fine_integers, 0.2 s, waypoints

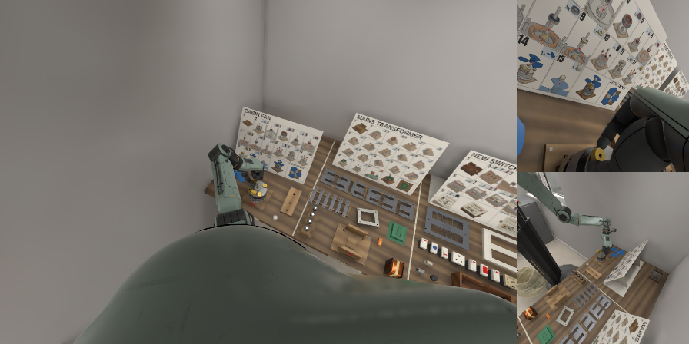R 608 -163 106, -26 -7 -96, 14 -99 3, 9, tips 21 36 148, 21 74 149, 8 54 76, -13 52 68. Base. Head -17 57. Camera 97 -21 1001, 52 -16 -84, -30 -95 0
60804,-16276,10575,30531,2154,-4168,902,2074,3597,14819,2106,7393,14933,844,5425,7589,-1340,5208,6771,0,0,0,-3024,10005

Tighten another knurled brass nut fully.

60623,-16314,10396,30501,2234,-4226,1693,1789,3144,14779,2014,8056,14932,844,5467,8153,-1340,5009,7368,-21,0,1,-3030,10004
